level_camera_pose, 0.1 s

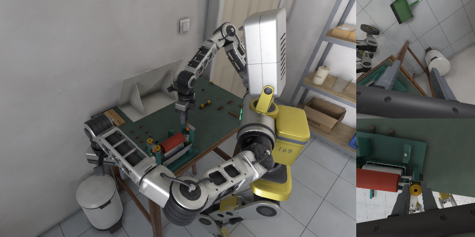R 42 619 721, 0 100 0, 44 0 90, 22. L -205 585 399, -1 100 0, -99 -1 12, 60. Base. Camera 805, 1 65 76, 100 -2 0
R511655430500600500544500590022 L449646350499600500401499512060 B500500500

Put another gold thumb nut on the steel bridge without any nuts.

R510655430500600500582500557000
